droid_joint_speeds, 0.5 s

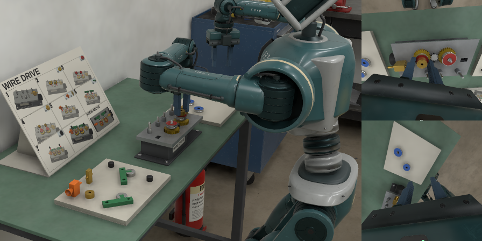R joints 106 73 -93 115 -80 99 -87, 387 -332 186, 0 0 -100, -77 -64 0, 45. L joints 92 5 -93 88 -88 87 67, 417 -58 101, 0 0 -100, 28 96 0, 32. Torso joints 404. Base. Camera -234 1415 791, 37 -83 -41, -91 -42 3

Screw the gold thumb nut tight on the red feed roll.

[0.00, 0.00, 0.00, 0.00, 0.00, 0.00, 0.00, 0.60, 0.01, 0.00, -0.02, -0.01, 0.01, -0.01, 2.02, 0.71, 0.000, 0.000, 0.000, 0.000]
